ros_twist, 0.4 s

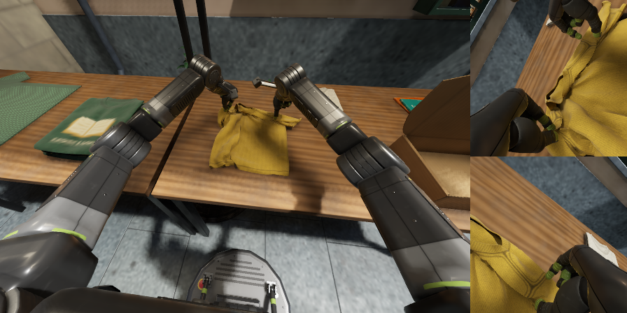R 717 -99 861, -1 -1 -100, 99 -14 0, 20, tips 15 22 124, 15 71 125, 6 43 74, -10 40 66, -22 39 59. L 696 114 886, 12 17 -98, -82 57 0, 0, tips 14 -40 125, 16 -54 126, 6 -45 63, -10 -43 56, -22 -42 51. Base. Camera 134 10 1292, 60 8 -79, 11 -99 -1

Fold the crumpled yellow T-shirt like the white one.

right_twist: {linear: {x: 0.003, y: -0.002, z: -0.037}, angular: {x: 0.00, y: 0.00, z: 0.00}}
right_gripper: {position: 0.020}
right_thumb: {thumb_x: 0.000, thumb_y: 0.000, thumb_z: 0.000}
right_index: {index_x: 0.000, index_y: 0.000, index_z: 0.000}
right_middle: {middle_x: 0.000, middle_y: 0.000, middle_z: 0.000}
right_ring: {ring_x: 0.000, ring_y: 0.000, ring_z: 0.000}
right_little: {little_x: 0.000, little_y: 0.000, little_z: 0.000}
left_twist: {linear: {x: 0.000, y: 0.000, z: 0.000}, angular: {x: 0.00, y: 0.00, z: 0.00}}
left_gripper: {position: 0.000}
left_thumb: {thumb_x: 0.000, thumb_y: 0.000, thumb_z: 0.000}
left_index: {index_x: 0.000, index_y: 0.000, index_z: 0.000}
left_middle: {middle_x: 0.000, middle_y: 0.000, middle_z: 0.000}
left_ring: {ring_x: 0.000, ring_y: 0.000, ring_z: 0.000}
left_little: {little_x: 0.000, little_y: 0.000, little_z: 0.000}
cmd_vel: {linear: {x: 0.000, y: 0.000}, angular: {z: 0.000}}
